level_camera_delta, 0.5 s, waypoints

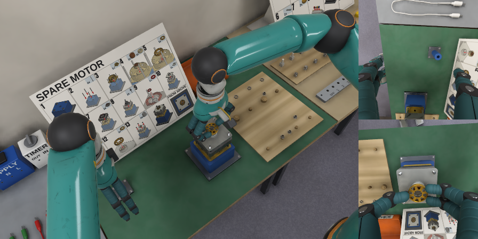R 16 632 393, 0 100 0, -82 0 -58, 26, tips 0 -23 129, 12 19 130, -12 20 131. L -217 607 237, 0 100 0, -57 0 82, 126, tips 0 76 146, 12 -74 147, -12 -74 147. Base. Camera 778, -9 82 56, 99 11 0

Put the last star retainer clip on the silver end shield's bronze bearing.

R500513502500500500485t500503499i500497499m500498499 L500500500500500500499t500500500i500500500m500500500
